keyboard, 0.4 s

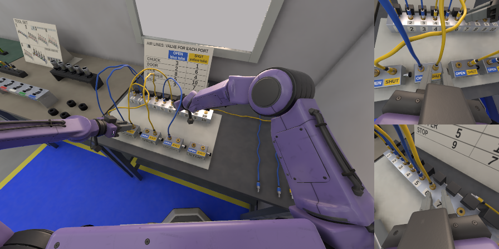R -54 549 547, -39 68 61, 84 0 54, 24. L -287 534 390, 40 70 59, 83 0 -56, 24. Base. Camera 1486, 0 80 60, 100 0 0

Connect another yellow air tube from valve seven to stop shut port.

R> d40 r17 s53 k1 e6 l1 L> d5 r39 s14 i1 e10 l1
